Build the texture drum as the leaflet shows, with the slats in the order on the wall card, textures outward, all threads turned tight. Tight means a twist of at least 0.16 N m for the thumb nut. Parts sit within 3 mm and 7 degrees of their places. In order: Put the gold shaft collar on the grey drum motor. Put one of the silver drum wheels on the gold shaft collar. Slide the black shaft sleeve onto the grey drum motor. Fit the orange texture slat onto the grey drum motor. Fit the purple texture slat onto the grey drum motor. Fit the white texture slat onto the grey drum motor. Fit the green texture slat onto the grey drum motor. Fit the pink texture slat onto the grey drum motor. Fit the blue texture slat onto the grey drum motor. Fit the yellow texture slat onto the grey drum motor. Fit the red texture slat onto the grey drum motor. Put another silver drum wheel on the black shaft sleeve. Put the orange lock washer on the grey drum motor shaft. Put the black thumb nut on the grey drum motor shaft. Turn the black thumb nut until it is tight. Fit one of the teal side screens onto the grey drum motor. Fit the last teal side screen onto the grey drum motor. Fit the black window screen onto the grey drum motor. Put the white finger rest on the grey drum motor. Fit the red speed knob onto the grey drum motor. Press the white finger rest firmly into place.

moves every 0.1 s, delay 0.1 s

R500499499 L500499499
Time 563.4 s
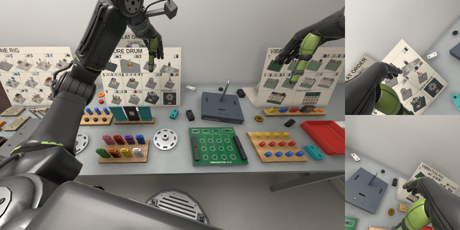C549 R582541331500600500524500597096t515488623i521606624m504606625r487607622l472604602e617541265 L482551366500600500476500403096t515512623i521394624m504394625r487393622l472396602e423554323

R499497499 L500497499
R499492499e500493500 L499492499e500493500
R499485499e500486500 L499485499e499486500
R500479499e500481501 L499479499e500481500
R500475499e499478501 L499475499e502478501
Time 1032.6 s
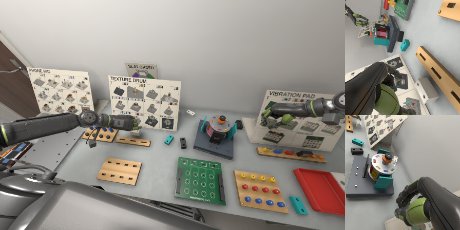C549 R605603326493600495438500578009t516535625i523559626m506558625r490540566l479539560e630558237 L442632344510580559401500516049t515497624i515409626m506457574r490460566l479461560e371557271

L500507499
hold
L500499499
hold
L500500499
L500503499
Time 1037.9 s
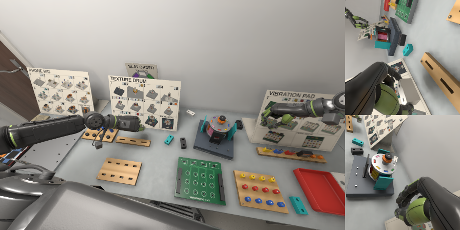C549 R605603326493600495438500578009t516535625i523559626m506558625r490540566l479539560e630558237 L452629341510580559401500517033t514486624i515421626m506455563r490457555l478458551e372561272

L538494487500502500500
L540494487500502500500
L541494485499502500500
L540495484
L540494485500502500500
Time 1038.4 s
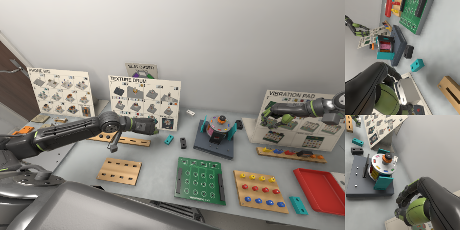C549 R605603326493600495438500578009t516535625i523559626m506558625r490540566l479539560e630558237 L473626335512580558402500521033t514486624i515421626m506455563r490457555l478458551e378578278

L541493487
L540494488500502500500
L540496487499502500500
L540497487499502500500
L539497488500503500500
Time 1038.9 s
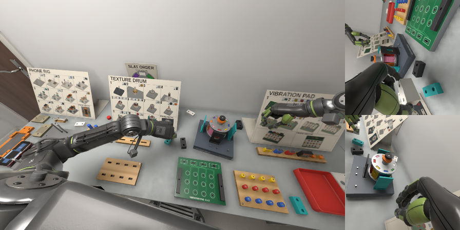C549 R605603326493600495438500578009t516535625i523559626m506558625r490540566l479539560e630558237 L495624328513581557403499524033t514486624i515421626m506455563r490457555l478458551e395597287

L537497489
L534498490500502499500
L533499491500502499500
L532501492500502500500
L532501493500502500500
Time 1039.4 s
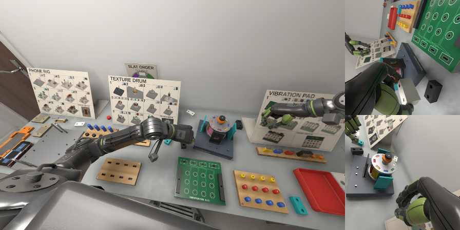C549 R605603326493600495438500578009t516535625i523559626m506558625r490540566l479539560e630558237 L515624323516581556404500528033t514486624i515421626m506455563r490457555l478458551e415607294

L531501493500502500500
L531501492500502499500
L532501491500502499500
L531502491500502500500
L528502492500502500500
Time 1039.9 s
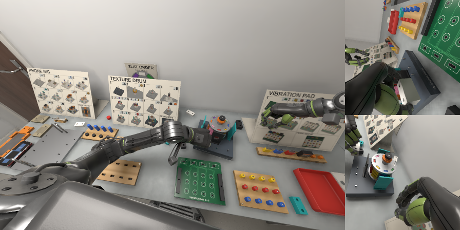C549 R605603326493600495438500578009t516535625i523559626m506558625r490540566l479539560e630558237 L533625319518581556405500531033t514486624i515421626m506455563r490457555l478458551e433612297

L522502494
L516502496500501499500
L512503498
L511504498
L510505499
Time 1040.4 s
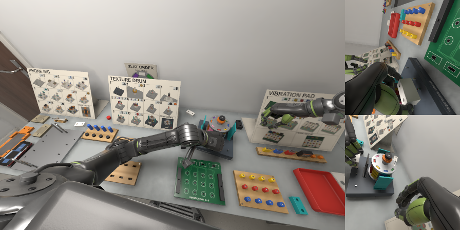C549 R605603326493600495438500578009t516535625i523559626m506558625r490540566l479539560e630558237 L546627316519581555406500533033t514486624i515421626m506455563r490457555l478458551e444613298

L510506499
L509507500
L508506500
L504503500
hold
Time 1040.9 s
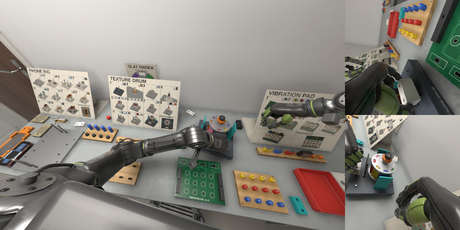C549 R605603326493600495438500578009t516535625i523559626m506558625r490540566l479539560e630558237 L551631317519581555406500533033t514486624i515421626m506455563r490457555l478458551e449614297

hold
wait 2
L499500499
L499501500
L498502500
L498502499
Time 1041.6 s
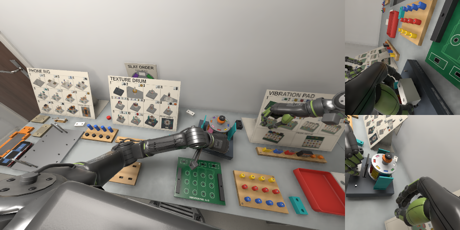C549 R605603326493600495438500578009t516535625i523559626m506558625r490540566l479539560e630558237 L552632317519581555406500533033t514486624i515421626m506455563r490457555l478458551e449614296

hold
L499501499
L499502500
L499502500
hold
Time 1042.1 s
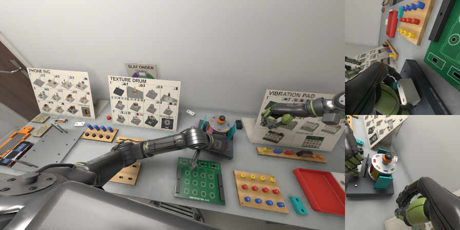C549 R605603326493600495438500578009t516535625i523559626m506558625r490540566l479539560e630558237 L552633317519581555406500533033t514486624i515421626m506455563r490457555l478458551e449614296

hold
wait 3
L498498499
hold
hold
hold
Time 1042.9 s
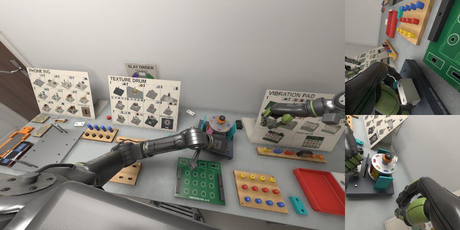C549 R605603326493600495438500578009t516535625i523559626m506558625r490540566l479539560e630558237 L551633317519581555406500533033t514486624i515421626m506455563r490457555l478458551e448614296

L499500500
L499502500t502483498
L499503499
L499502499500499500500
L499502500
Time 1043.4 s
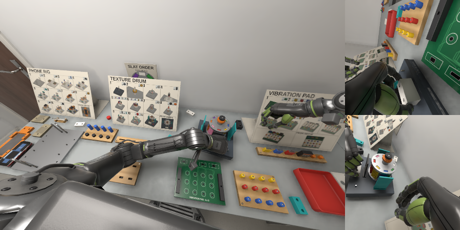C549 R605603326493600495438500578009t516535625i523559626m506558625r490540566l479539560e630558237 L551635317519581555406500533033t515486624i515421626m506455563r490457555l478458551e448615296

L499502500
L499503500
L498504500
hold
hold
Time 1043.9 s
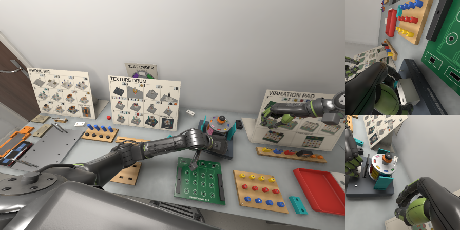C549 R605603326493600495438500578009t516535625i523559626m506558625r490540566l479539560e630558237 L552635317519581555405500533033t513486624i514421625m506455563r490457555l478458551e448615295

L498504500t503480497i503519497
L498505500t503478496i503522496
L499506500t504477496
L499507499
hold
L498507500
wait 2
L498505500t504479497i503520497
L498503500
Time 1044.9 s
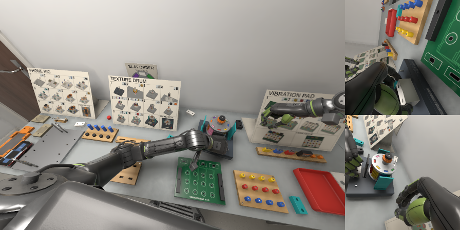C549 R605603326493600495438500578009t516535625i523559626m506558625r490540566l479539560e630558238 L552635317520581556405501532033t513486624i514422625m506455563r490457555l478458551e449615295

L498502500t505481497i503518497
L498500500
L498499500t503482498i502517498
L498498499
L498498499
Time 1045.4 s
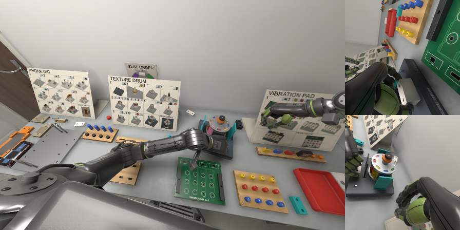C549 R605603326493600495438500578009t516535625i523559626m506558625r490540566l479539560e630558237 L552635317519581555405500532033t515486624i515421625m506455563r490457555l478458551e448615295

L499498499
hold
Lt501483498i502517497
hold
L499499499
L499500499
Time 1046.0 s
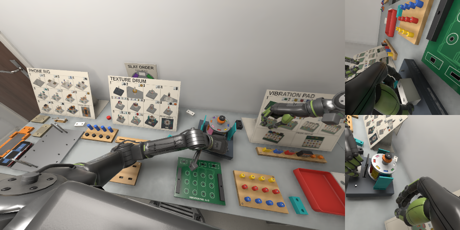C549 R605603326493600495438500578009t516535625i523559626m506558625r490540566l479539560e630558237 L552635317519581555405500532033t515487625i514421625m506455563r490457555l478458551e448615295

L499501499
Lt501486498i502513498
Lt501495500i501505500
Lt501501500i500499500
Lt501503500i500497500
Lt501505500i500496500
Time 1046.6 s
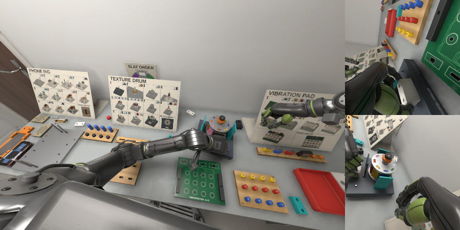C549 R605603326493600495438500578009t516535625i523559626m506558625r490540566l479539560e630558237 L552635317519581555405500532035t515488625i515420625m506455563r490457555l478458551e448615295

Lt500510500i500490500m500501504r500501502l500501501
Lt500507500i500492500m500502507r500502506l501502505
Lm500502508r500502504l500502504
Lm500500506r500502507l501501506
Lt500499500m500499504
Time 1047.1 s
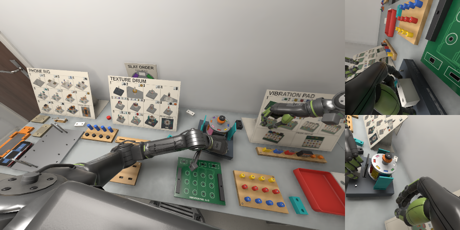C549 R605603326493600495438500578009t516535625i523559626m506558625r490540566l479539560e630558237 L552635317519581555405500532048t515497625i515410625m506457570r490459560l478460554e448615295

Lr500501505l501501504
Ll500500502
Lm500500501l500500501
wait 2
L499495499
L498491499
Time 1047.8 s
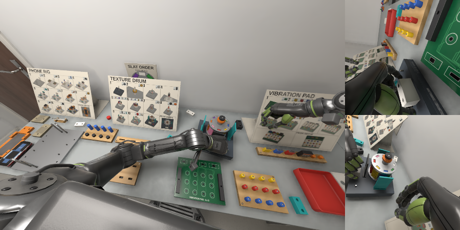C549 R605603326493600495438500578009t516535625i523559626m506558625r490540566l479539560e630558237 L552635317519581555405500532048t515496625i515410625m506456574r490460566l479461559e448615295

L498489498
L498489498
L498488496
L496486494
L493484494
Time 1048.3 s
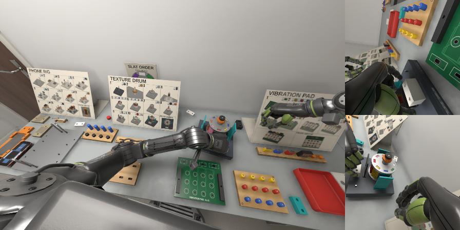C549 R605603326493600495438500578009t516535625i523559626m506558625r490540566l479539560e630558237 L551630316519581555405500532048t515496625i515410625m506456574r490460566l479461559e449614296

L491484496500499500500
L487486499499498501500
L482489503498496501500
L474493508498493501500
L466496512497491501500
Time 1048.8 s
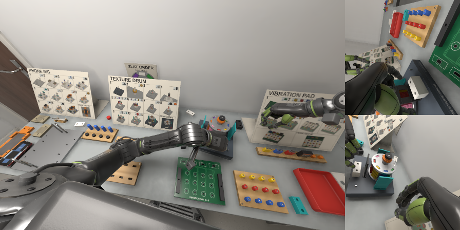C549 R605603326493600495438500578009t516535625i523559626m506558625r490540566l479539560e630558237 L545623315516582555404500529048t515496625i515410625m506456574r490460566l479461559e447612298

L460495515496490500500
L458495515496490501500
L458495515496489501500
L459495515496489501500t500495500i501506500
L459495514496489500500t500489500i501512500
